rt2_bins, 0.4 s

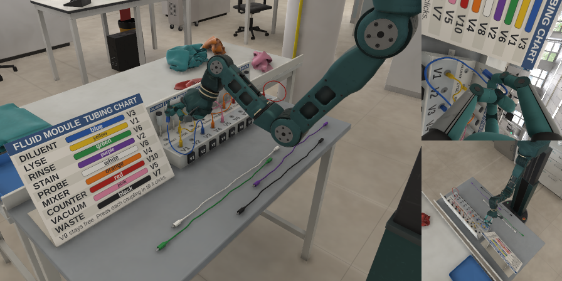R 620 154 1085, 79 30 -53, 60 -18 78, 14, tips 0 30 107, 7 4 149, -7 4 149. Base. Camera -168 782 1625, 59 -60 -54, -72 -69 0

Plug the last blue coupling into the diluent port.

0 154 105 120 87 105 162 254 128 128 128 128 128 128 128 128 128 128 128 128
